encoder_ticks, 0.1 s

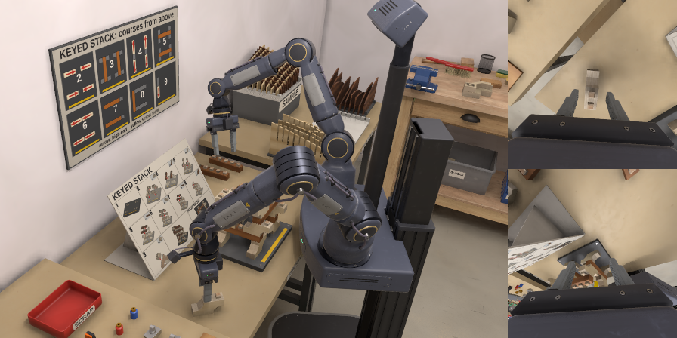R joints 10 27 -6 89 2 72 37, 449 -279 218, -15 36 -92, -79 -60 -11, 64. L joints 20 38 11 102 -40 44 37, 463 286 83, 0 0 -100, 31 -95 0, 52. Torso joints 535. Base. Camera 370 1317 1105, -2 -86 -52, -100 -2 6
2163,2352,1981,3063,2067,2872,2468,64,2271,2481,2176,3209,1592,2547,2472,52,535,0,0,2048

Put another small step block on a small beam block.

2193,2392,1973,3006,2125,2885,2503,64,2271,2481,2176,3209,1592,2547,2471,52,535,0,0,2048
